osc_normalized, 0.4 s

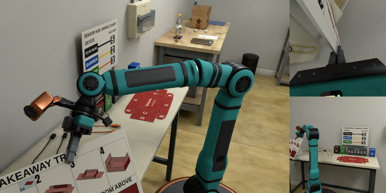R 661 -79 247, 57 41 -71, -1 87 50, 3. Base. Camera 893 517 767, -58 -68 -45, -77 63 5

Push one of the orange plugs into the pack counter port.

[0.002, 0.004, -0.006, -0.009, 0.002, -0.001, 0.39, 0.000, 0.000, 0.000]
